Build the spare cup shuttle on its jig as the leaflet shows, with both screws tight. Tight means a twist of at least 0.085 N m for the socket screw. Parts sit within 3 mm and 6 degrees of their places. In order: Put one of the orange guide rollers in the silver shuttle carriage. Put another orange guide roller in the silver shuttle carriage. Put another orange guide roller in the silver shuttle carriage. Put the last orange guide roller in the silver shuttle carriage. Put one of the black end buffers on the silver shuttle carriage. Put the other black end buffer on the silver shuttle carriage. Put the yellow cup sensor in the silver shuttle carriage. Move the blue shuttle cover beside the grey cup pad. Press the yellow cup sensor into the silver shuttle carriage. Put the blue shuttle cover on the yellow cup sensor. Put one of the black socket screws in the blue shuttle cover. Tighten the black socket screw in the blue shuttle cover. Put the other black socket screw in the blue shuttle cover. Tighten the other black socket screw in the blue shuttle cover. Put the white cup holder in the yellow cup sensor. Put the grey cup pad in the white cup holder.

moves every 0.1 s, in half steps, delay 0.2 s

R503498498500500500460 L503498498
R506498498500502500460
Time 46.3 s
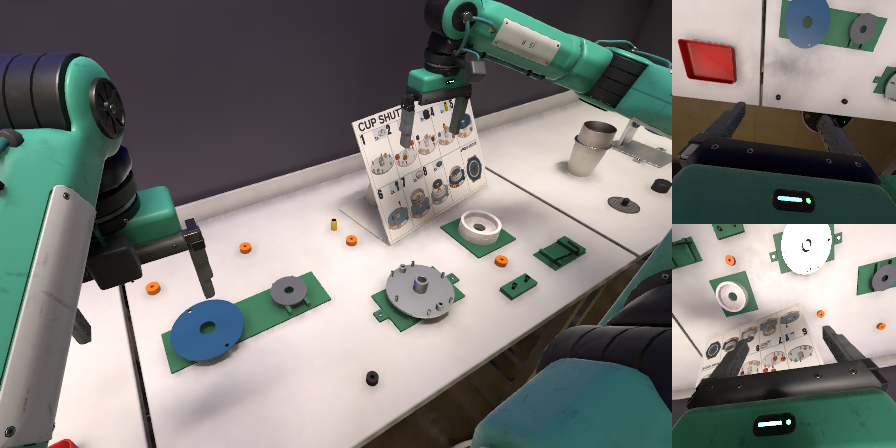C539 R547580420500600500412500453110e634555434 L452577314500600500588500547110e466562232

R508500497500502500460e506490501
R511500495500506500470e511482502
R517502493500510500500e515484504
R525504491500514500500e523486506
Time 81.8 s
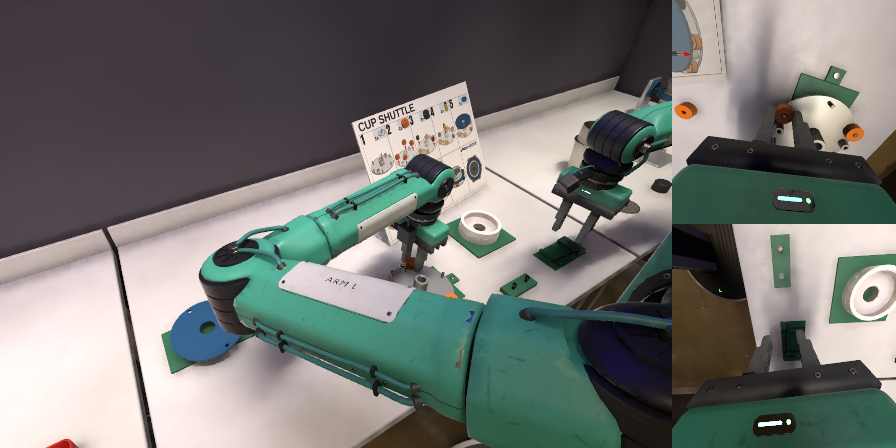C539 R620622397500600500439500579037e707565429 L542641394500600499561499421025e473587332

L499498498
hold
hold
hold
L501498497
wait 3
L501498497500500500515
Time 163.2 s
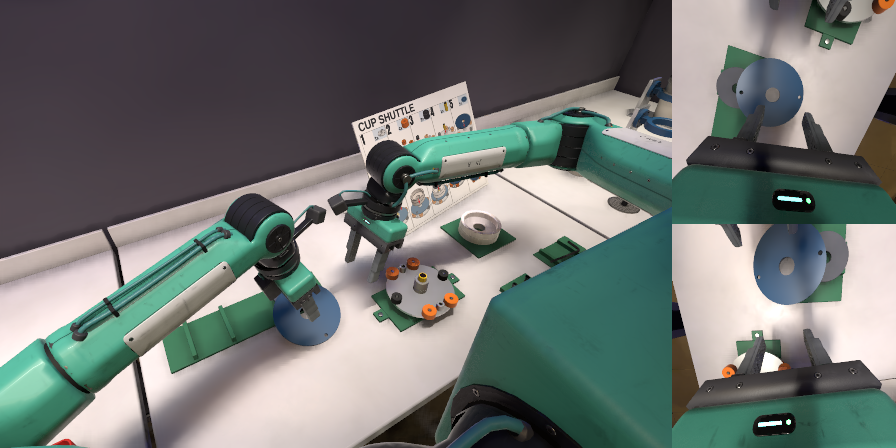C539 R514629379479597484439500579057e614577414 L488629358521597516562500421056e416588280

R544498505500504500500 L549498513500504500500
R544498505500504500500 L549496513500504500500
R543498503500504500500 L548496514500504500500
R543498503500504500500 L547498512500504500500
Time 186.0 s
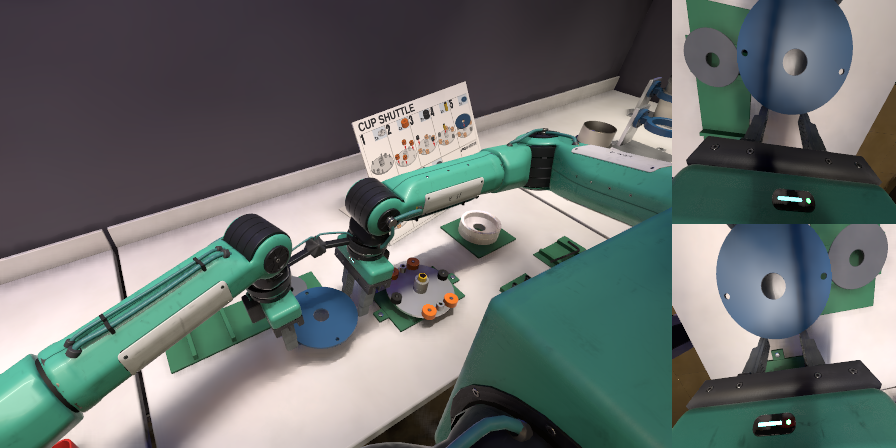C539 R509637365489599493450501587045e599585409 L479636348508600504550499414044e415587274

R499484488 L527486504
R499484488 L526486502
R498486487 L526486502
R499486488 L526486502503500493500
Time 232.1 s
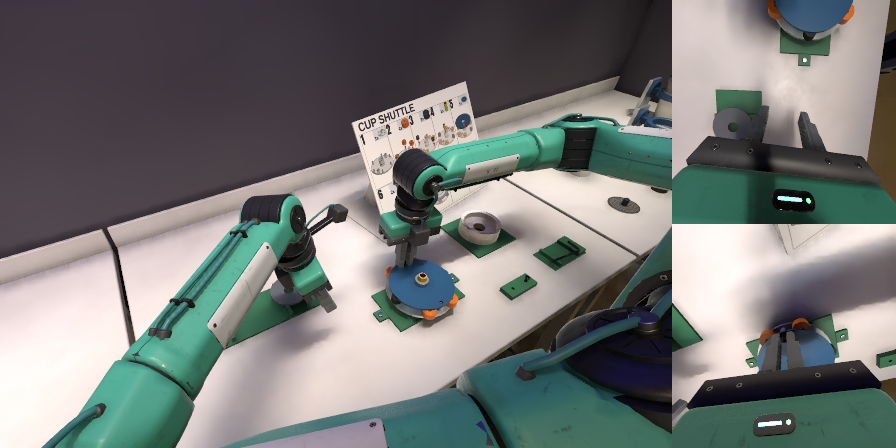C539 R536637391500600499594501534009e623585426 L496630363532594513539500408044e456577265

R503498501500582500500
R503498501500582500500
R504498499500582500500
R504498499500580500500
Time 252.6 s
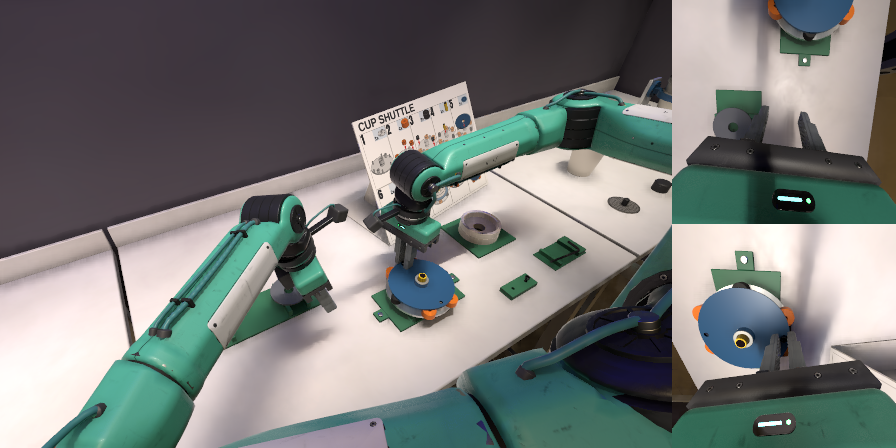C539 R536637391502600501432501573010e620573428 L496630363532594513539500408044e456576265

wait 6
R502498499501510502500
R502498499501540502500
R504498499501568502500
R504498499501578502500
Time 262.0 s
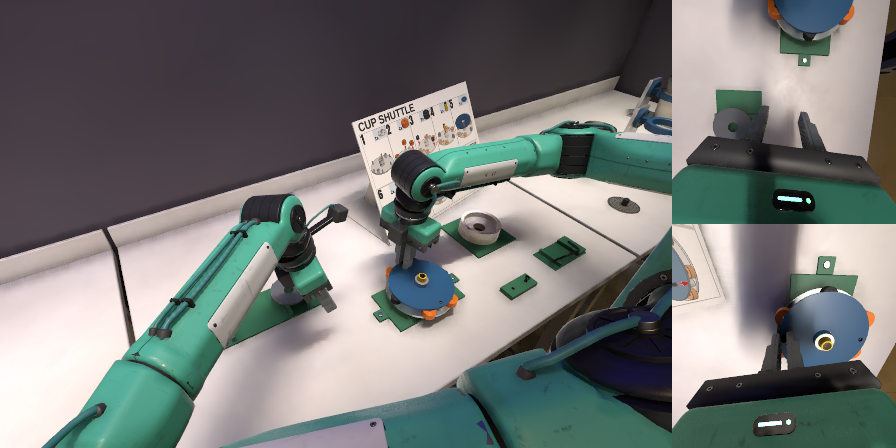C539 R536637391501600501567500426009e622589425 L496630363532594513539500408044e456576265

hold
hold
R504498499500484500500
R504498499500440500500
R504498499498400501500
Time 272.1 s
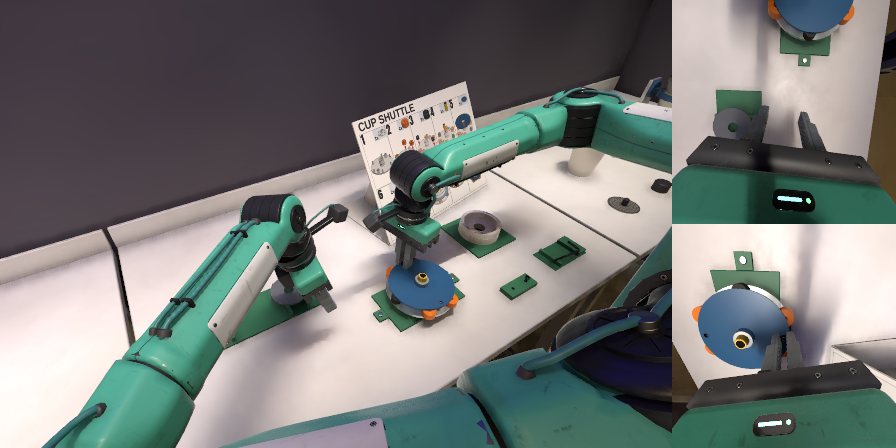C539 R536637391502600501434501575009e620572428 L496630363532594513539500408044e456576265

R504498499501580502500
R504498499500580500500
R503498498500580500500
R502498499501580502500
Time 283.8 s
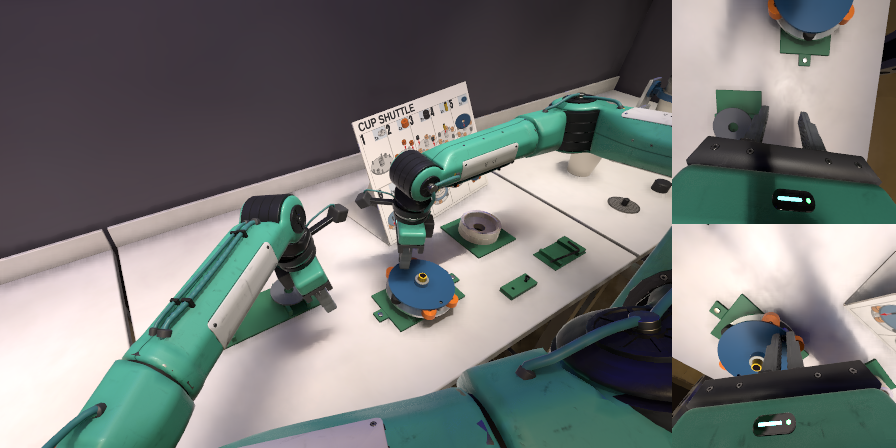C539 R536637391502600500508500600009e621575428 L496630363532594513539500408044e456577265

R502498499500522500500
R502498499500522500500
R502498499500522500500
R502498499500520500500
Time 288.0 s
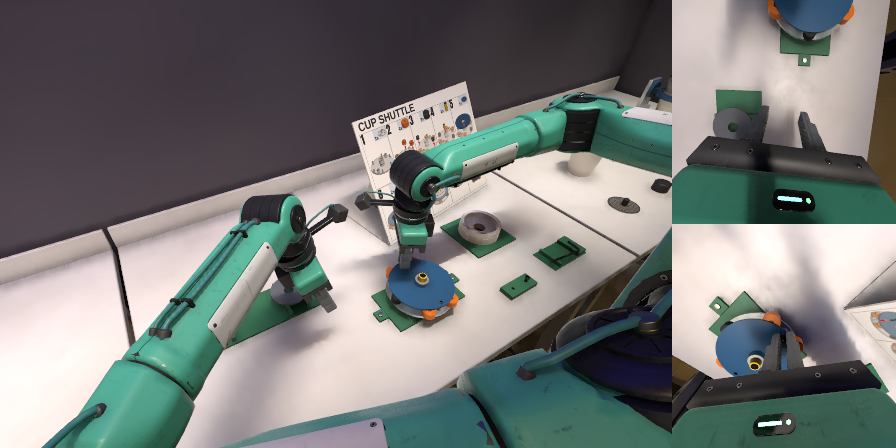C539 R536637391502600500500500600009e621575428 L496630363532594513539500408044e456577265

R502498499500522500500
R502498499500522500500
R502498499500522500500
R504498499500520500500
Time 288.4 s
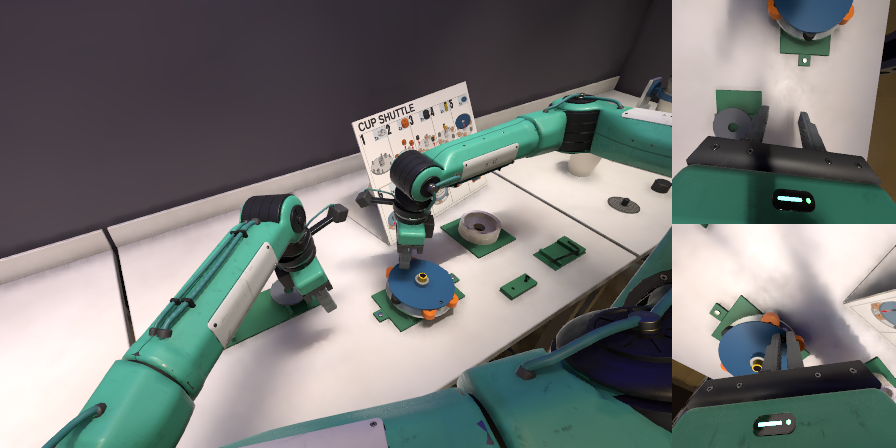C539 R536637391502600500511500599009e621575428 L496630363532594513539500408044e456577265

R504498499501516502500
R502498499501510502500
R502498499500508500500
R502498499500508500500
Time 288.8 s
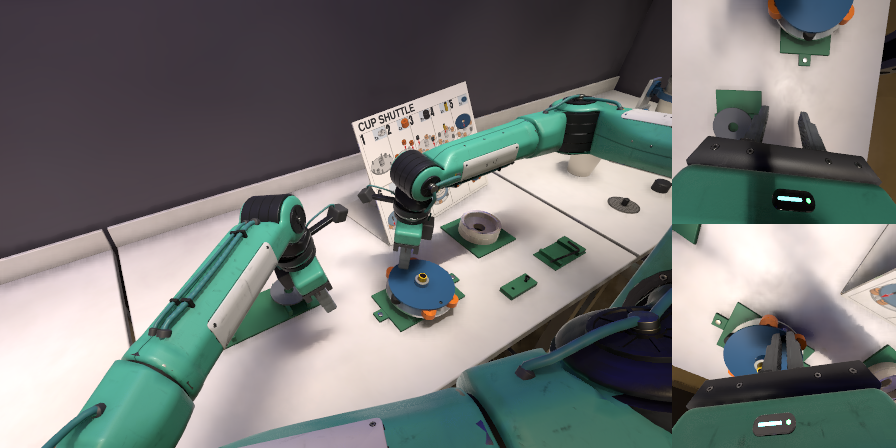C539 R537637391502600500525500597008e621576428 L496630363532594513539500408044e456577265

R502498499500508500500
R502498499500508500500
R503498498500508500500
R504498499500508500500
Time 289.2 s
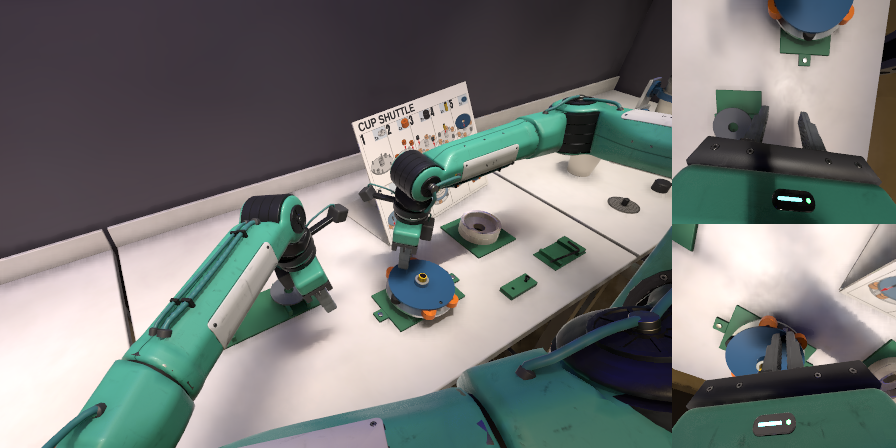C539 R536637391502600500530500595008e621576428 L496630363532594513539500408044e456576265

R502498499500498500500
hold
hold
hold
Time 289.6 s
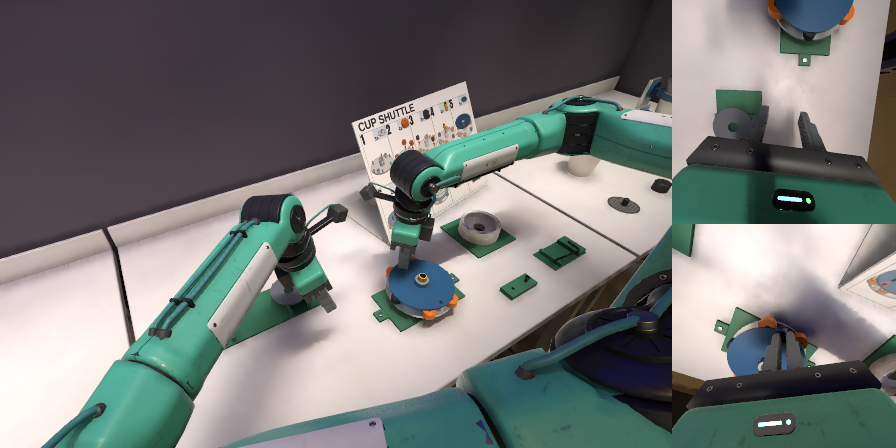C539 R536637391502600500533500594008e621576428 L496630363532594513539500408044e456576265

hold
R504498499500500500515
R504498499500500500508
hold
hold
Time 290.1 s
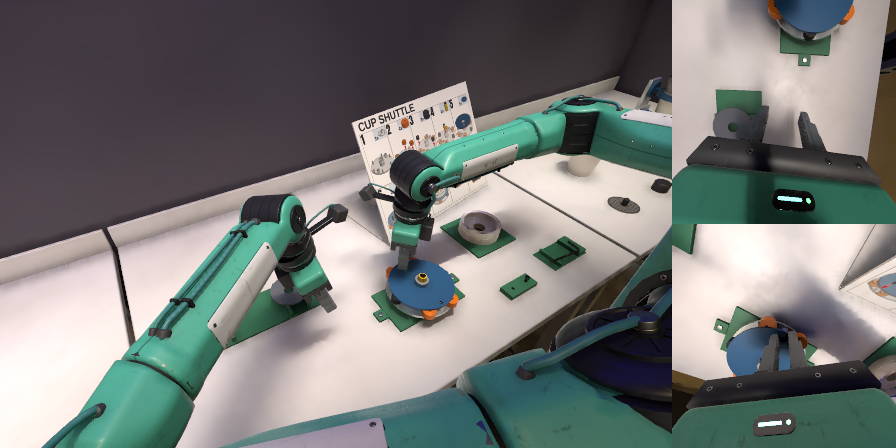C539 R536637391502600500532500595022e621576428 L496630363532594513539500408044e456576265

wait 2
R500500500499500503500
R499500498501500504500
R502500499501500504500
R502498499
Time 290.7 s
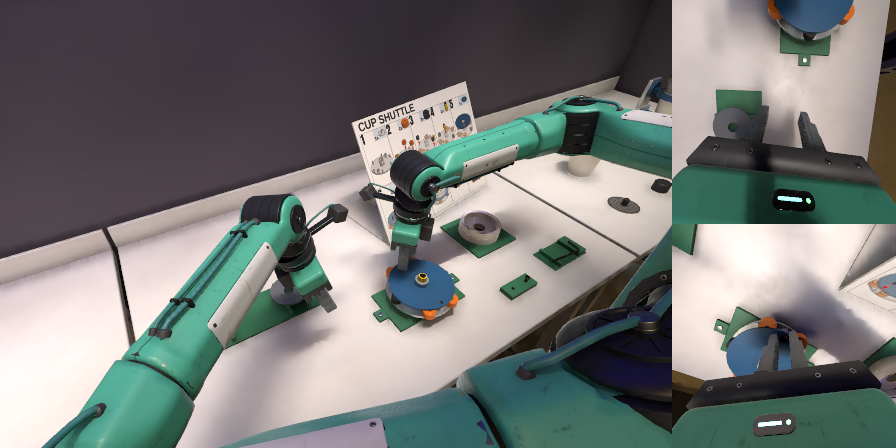C539 R536638391501600499532500595016e621576428 L496630363532594513539500408044e456576265

hold
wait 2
R503498498500500500484
hold
hold
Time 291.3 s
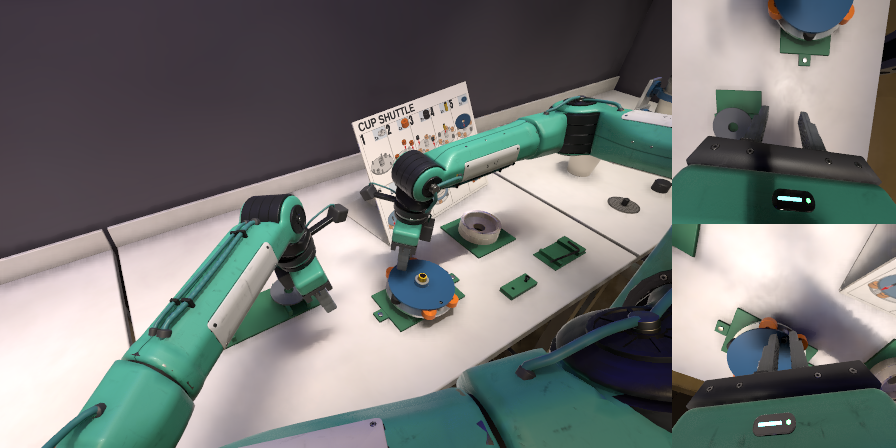C539 R536638391500600500532500595016e622577428 L496630363532594513539500408044e456576265

hold
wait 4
R502498499500504500500
R504498499500510500500
R504498499500512500500
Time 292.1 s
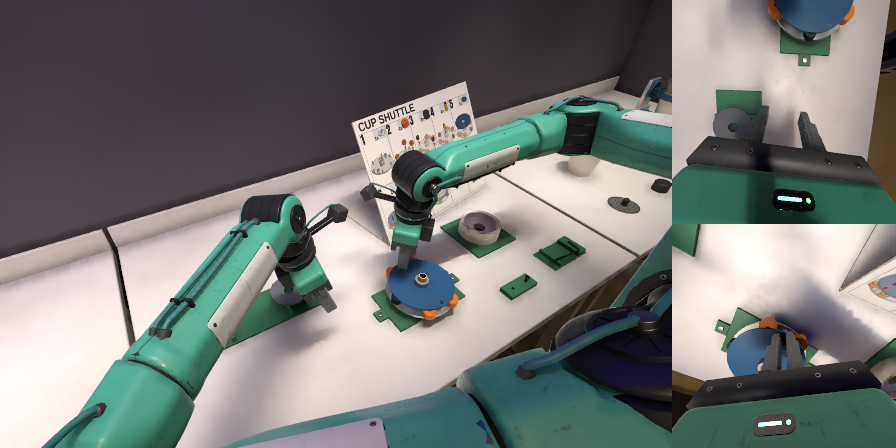C539 R536638391500600500532500595008e622577428 L496630363532594513539500408044e456576265

R503498498500512500500
hold
hold
R503498498500506500500
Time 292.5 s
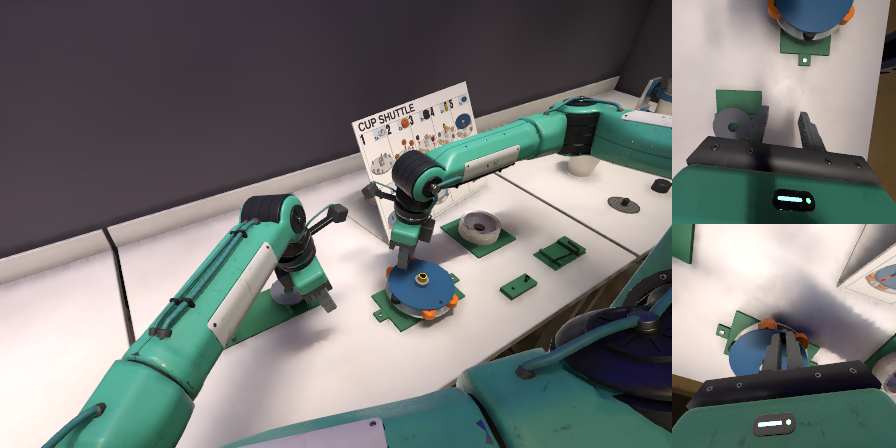C539 R536638391500600500540500592008e622577428 L496630363532594513539500408044e456576265

R503498498500512500500
R503498498500512500500
R502498499500512500500
hold
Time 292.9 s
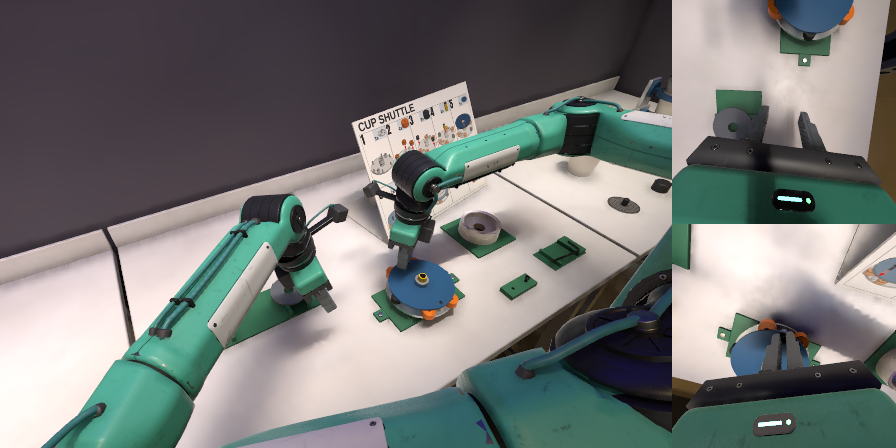C539 R536638391500600500544500590008e622577428 L496630363532594513539500408044e456576265

hold
R502498499499506503500
R502498499499510503500
R502498499500512500500
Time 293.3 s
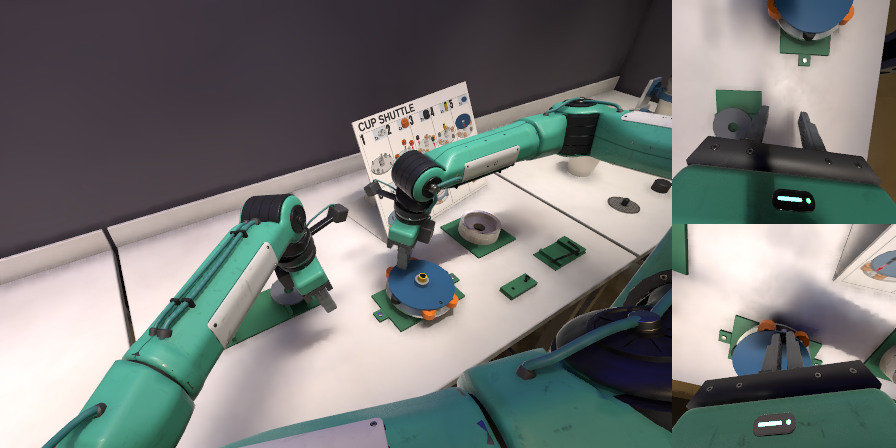C539 R536638391500600500548500588008e622577428 L496630363532594513539500408044e456576265

R502498499500512500500
R502498499500508500500
hold
hold
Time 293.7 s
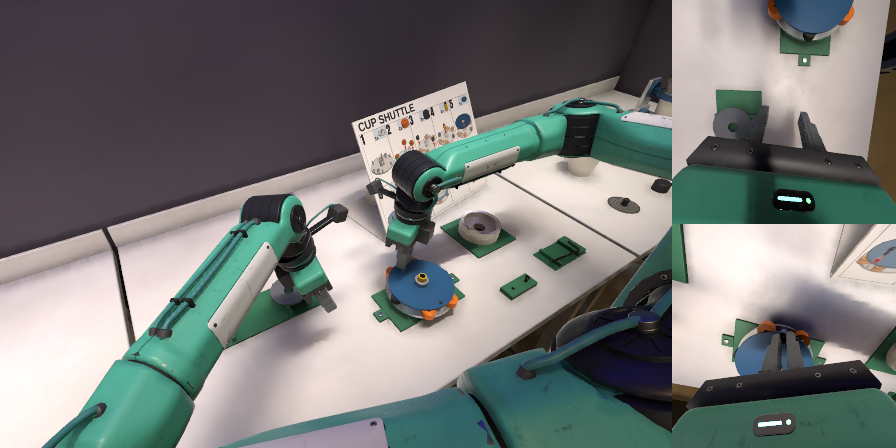C539 R536638391500600500554500584009e622578428 L496630363532594513539500408044e456576265

R503498498500506500500
R503498498500510500500
R503498498500512500500
R502498499500512500500
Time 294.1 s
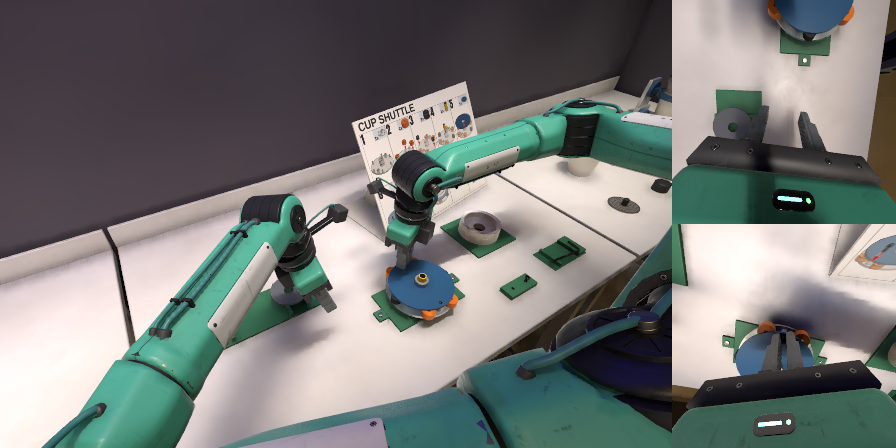C539 R536638391500600500556500583009e622578428 L496630363532594513539500408044e456576265

R502498499500508500500
hold
hold
R502498499500502500515
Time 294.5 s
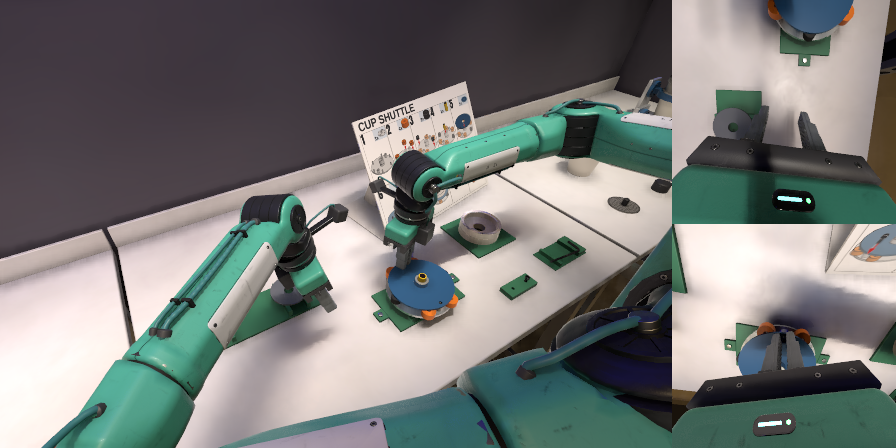C539 R536638391500600500562500578009e622578428 L496630363532594513539500408044e456576265

hold
hold
hold
hold
hold
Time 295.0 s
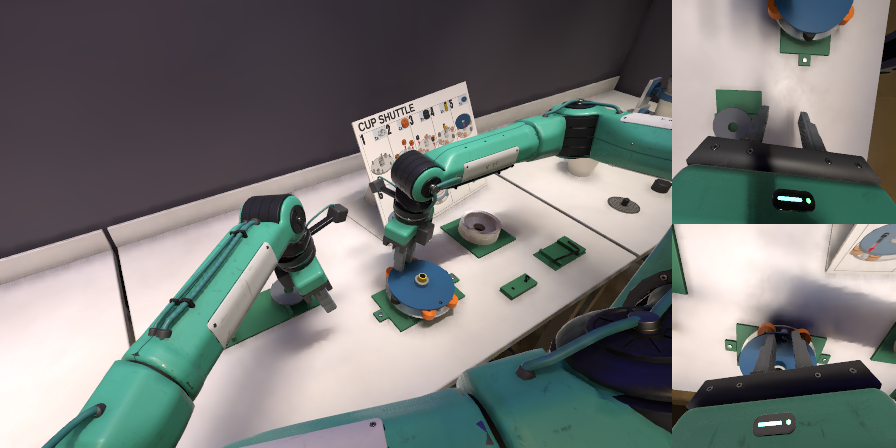C539 R536638391500600500563500578024e621578427 L496630363532594513539500408044e456576265

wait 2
R503496498
R503492498
R502484499
R503474501
R506464501
R512454499
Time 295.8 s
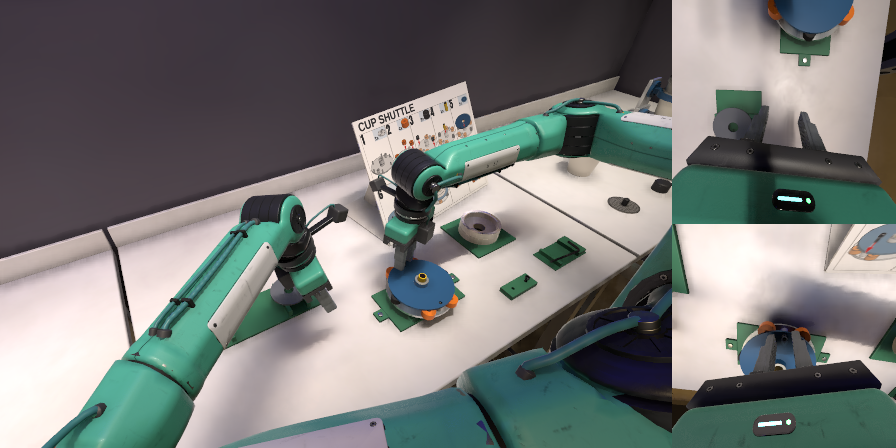C539 R536636391500600500563500578024e621577428 L496630363532594513539500408044e456577265

R521456498500494500500
R534466497499486503500
R548482497498478501500
R558492497500470500500
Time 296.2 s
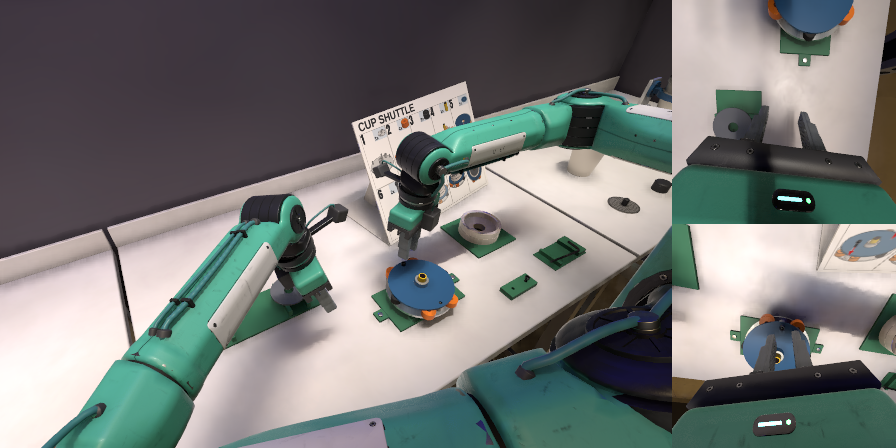C539 R538628391500600500562500579024e623573429 L496630363532594513539500408044e456576265

R562496495502466499500
R563498494500464500500
R564500496500464500500
R567502496499464498500
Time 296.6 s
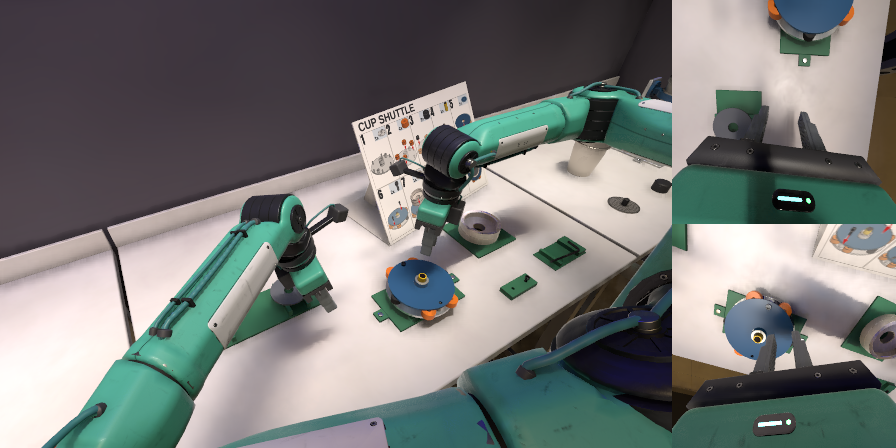C539 R549625390499600500544500590024e632572433 L496630363532594513539500408044e456577265

R567500496499464498500
R566500495500464500500
R566500495500464500500
R566498495500464500500
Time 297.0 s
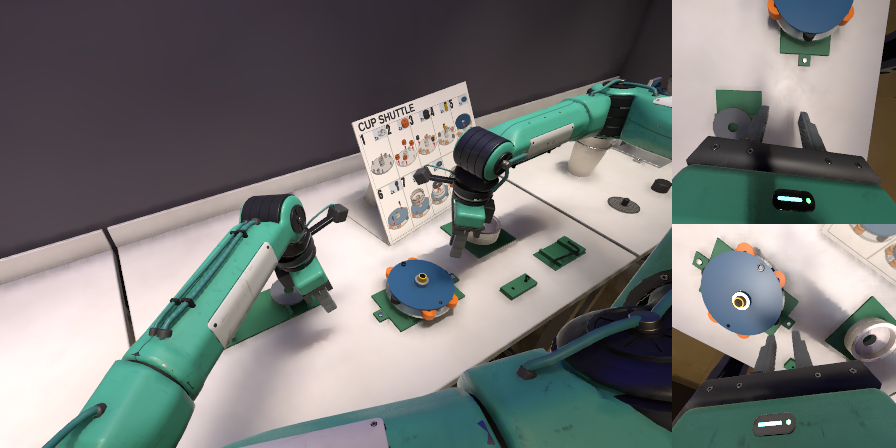C539 R562626390500600500519500598024e643571436 L496630363532594513539500408044e456576265

R567498496500464500500
R567498496500464500500
R566500495499464498500
R565502493499464498500
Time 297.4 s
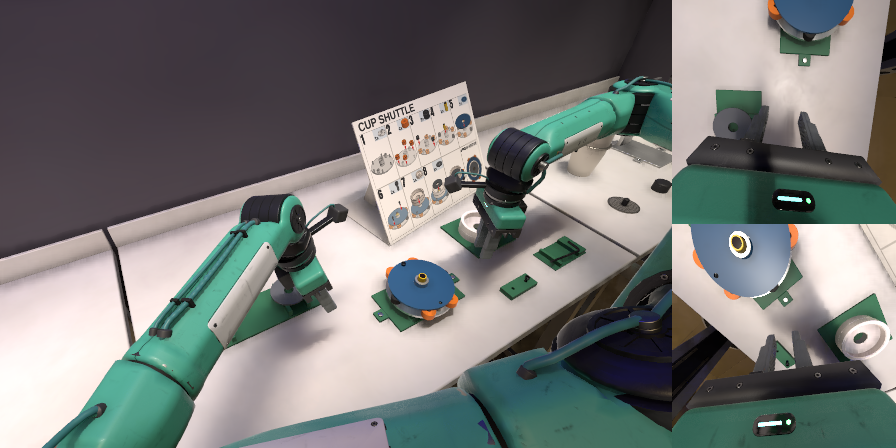C539 R576626389499600500492500600024e655570438 L496630363532594513539500408044e456576265

R563504494500464500500
R560504496500466500500
R557510499502470499500
R552520499502476499500
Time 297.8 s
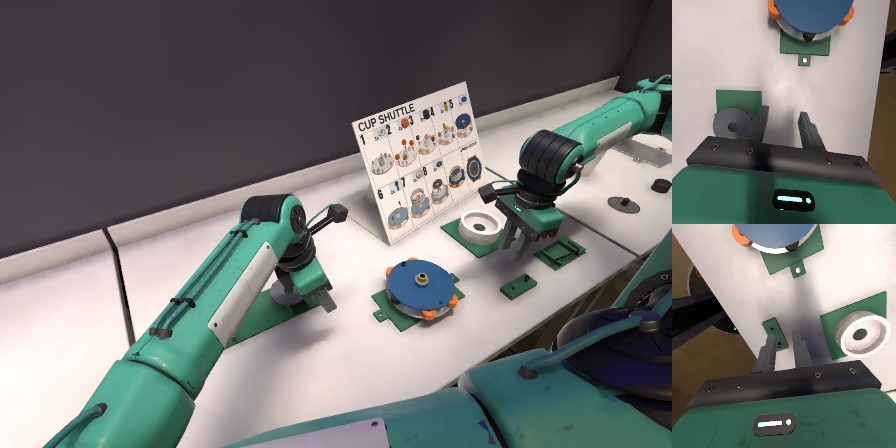C539 R589626388499600500466500594024e668570438 L496630363532594513539500408044e456576265

R542532498500484500500
R528542498e529518493
R518546498e516518495
R509538496
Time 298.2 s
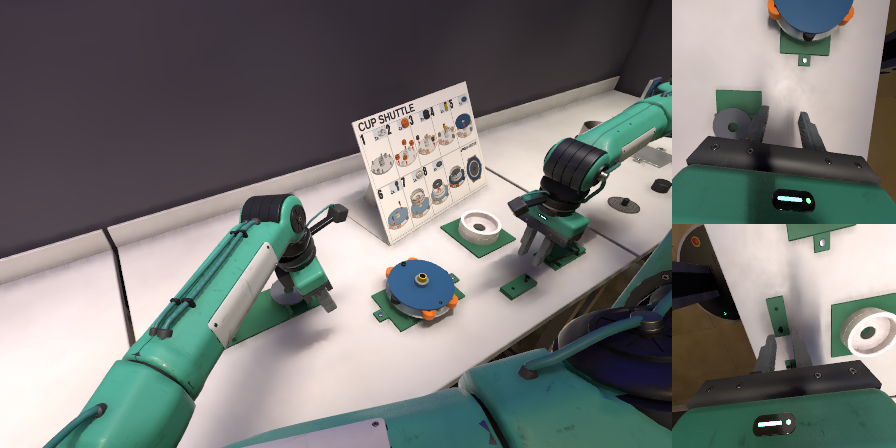C539 R600631388499600500449499586024e679571437 L496630363532594513539500408044e456576265

R505528497
R503518498500500500500
R503508498
hold
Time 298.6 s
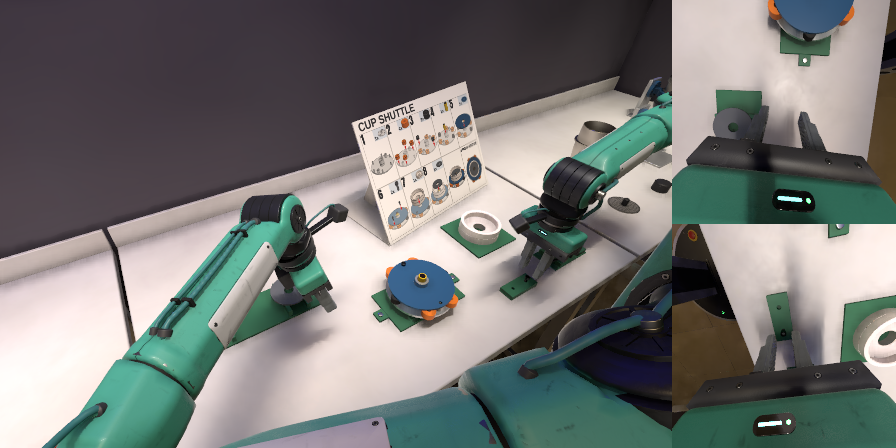C539 R602638387500600500449500586024e681575436 L496630363532594513539500408044e456576265

R503500501
hold
hold
R502502499500500500496
R503506498
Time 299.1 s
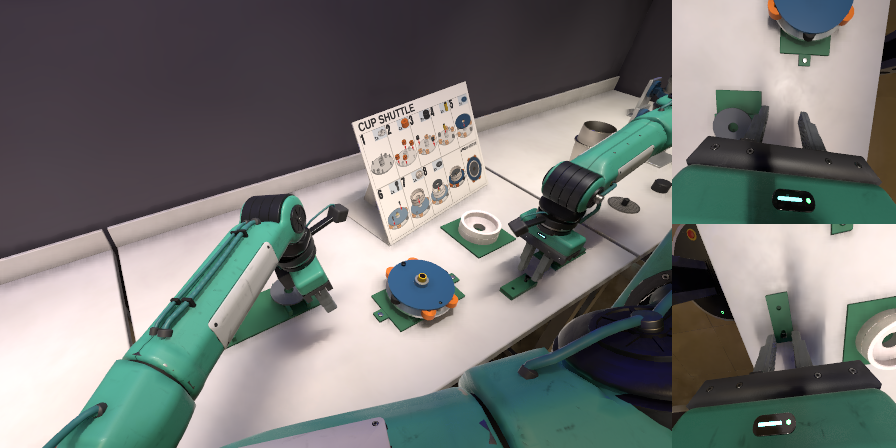C539 R602640387500600500449500586024e681576436 L496630363532594513539500408044e456576265

R502512496
R505514497
R503514498
R503510498
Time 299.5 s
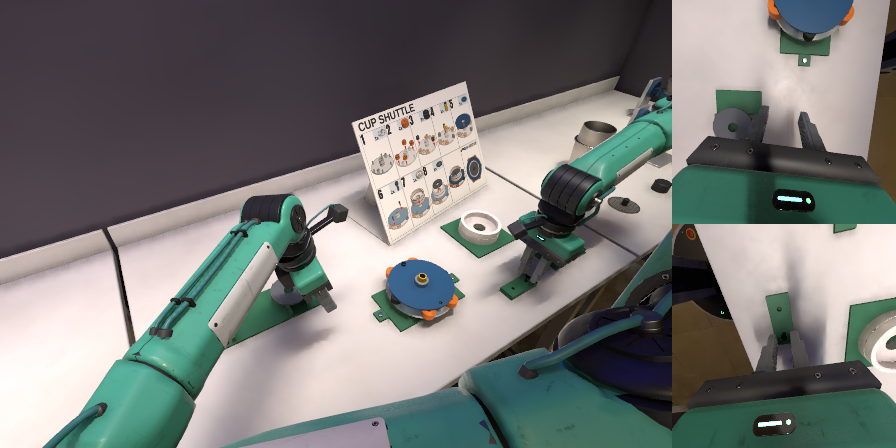C539 R602642387500600500449500586020e681577436 L496630363532594513539500408044e456576265

hold
R503500498
hold
hold
R503500501500500500494
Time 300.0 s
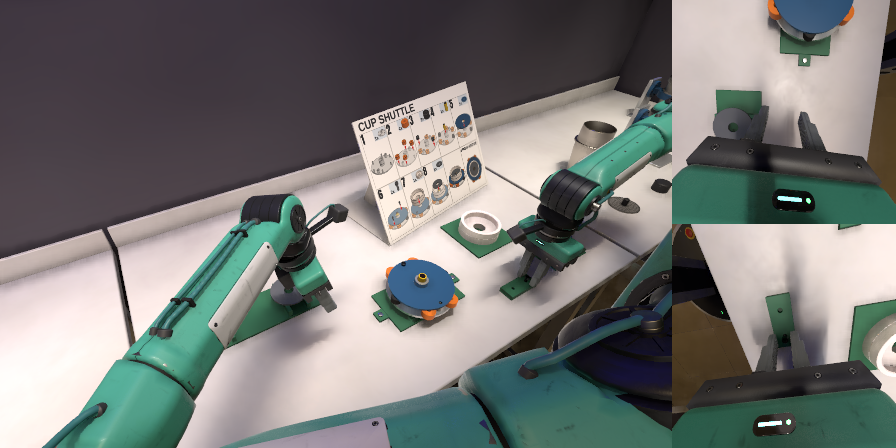C539 R603644387500600500449500586020e681578435 L496630363532594513539500408044e456576265

hold
R502498499
R502498499500500500496
hold
R502500499500500500497
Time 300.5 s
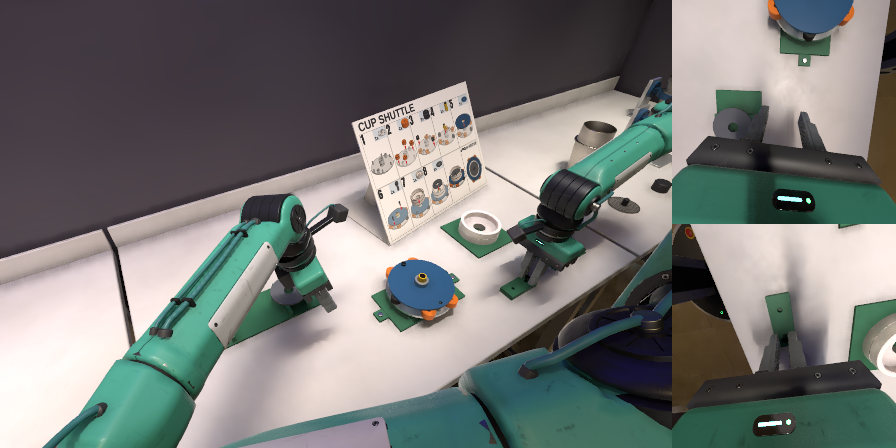C539 R603644387500600500449500586010e681578435 L496630363532594513539500408044e456576265

hold
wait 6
R502496499
R502492499
R502484499
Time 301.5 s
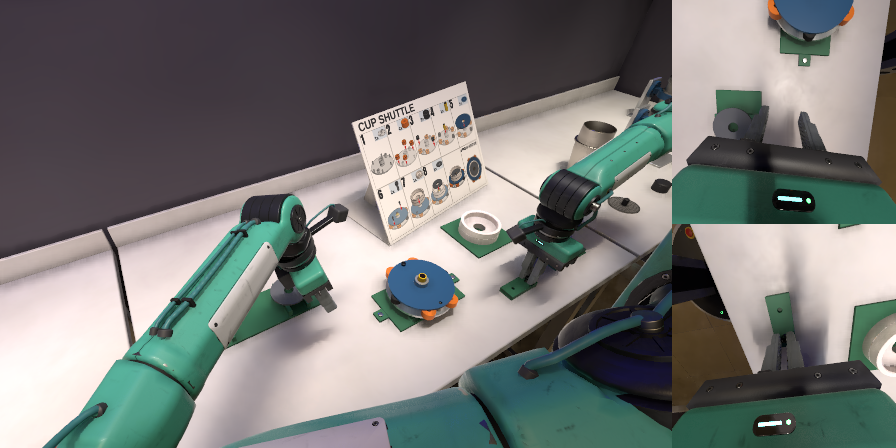C539 R603644387500600500449500586009e681578435 L496630363532594513539500408044e456576265

R502478499
R502468499
R500460500
R493452497
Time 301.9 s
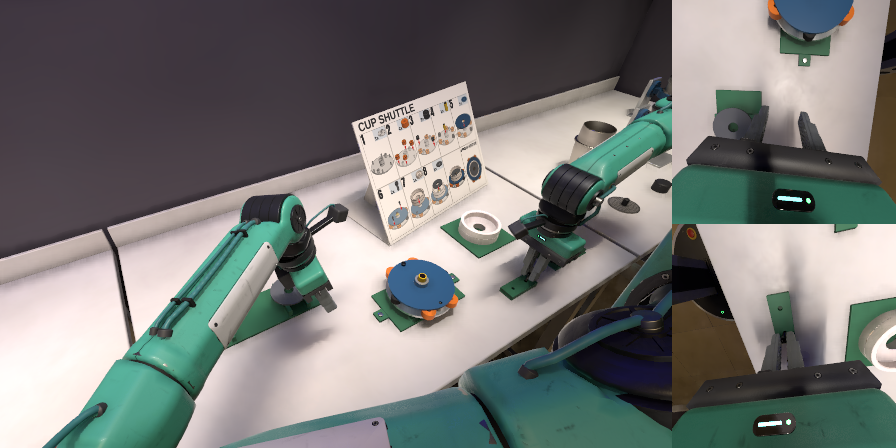C539 R603641387500600500449500586009e681577436 L496630363532594513539500408044e456576265

R484450491
R467458483
R453472476e430484510
R444484473
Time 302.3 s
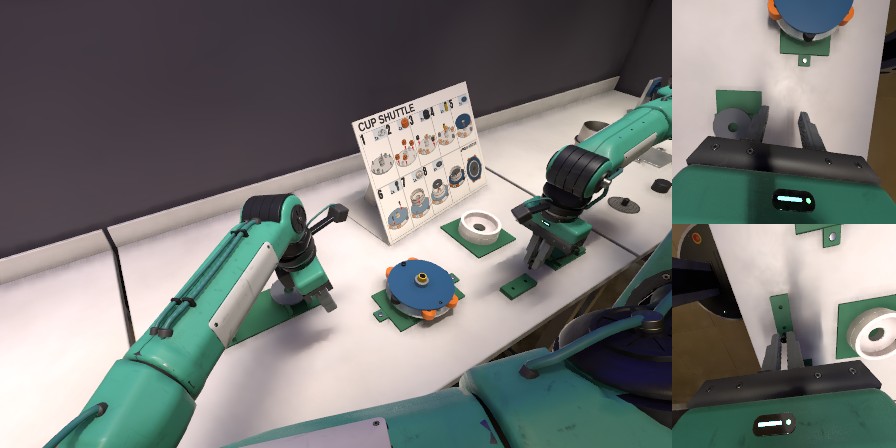C539 R601632386500600500449500586009e679572437 L496630363532594513539500408044e456576265

R438490472
R436492473
R437492474
R439492476
